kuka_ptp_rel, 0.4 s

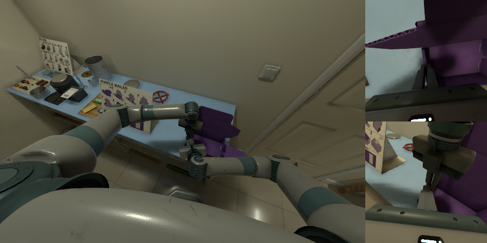R joints 41 19 -98 122 -16 -88 82, 473 57 102, 76 28 -59, 35 -94 0, 0. L joints 54 23 -80 102 55 -91 65, 517 54 61, 2 0 -100, -18 -98 0, 8. Torso joints 869. Base. Head 12 54. Camera 125 16 765, 57 12 -81, 21 -98 0

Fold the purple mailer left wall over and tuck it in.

R: PTP_REL {A1 -1.45, A2 0.24, A3 -0.64, A4 -2.20, A5 -1.84, A6 1.95, A7 1.00}
R: GRIP(0.4)
L: PTP_REL {A1 -0.43, A2 -0.19, A3 -0.21, A4 -1.10, A5 -0.39, A6 0.79, A7 -0.64}
L: GRIP(4.6)
